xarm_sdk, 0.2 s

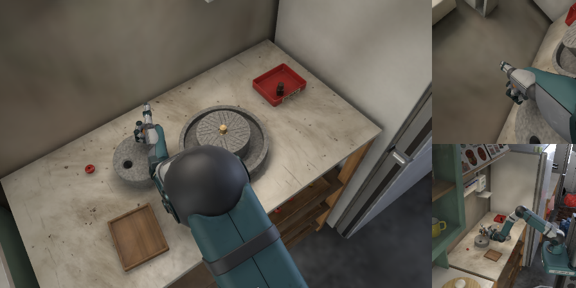R 730 -199 132, 95 30 8, 31 -94 -15, 0, tips 65 95 80, 21 39 63, 5 42 60. Base. Camera 214 19 789, 39 -40 -83, -76 -64 -5
arm.set_servo_cartesian([729.6, -198.6, 131.8, -62.2, -80.5, -100.0])
arm.set_gripper_position(0)
arm.move_thumb(64.8, 95.3, 79.6)
arm.move_index(21.2, 39.0, 62.8)
arm.move_middle(4.8, 41.7, 60.1)
base.move(0.0, 0.0, 0.0)

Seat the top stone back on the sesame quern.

arm.set_servo_cartesian([728.8, -198.5, 133.8, -68.9, -80.2, -93.4])
arm.move_thumb(64.2, 95.5, 79.6)
arm.move_index(22.2, 42.2, 59.0)
arm.move_middle(4.8, 43.2, 57.1)
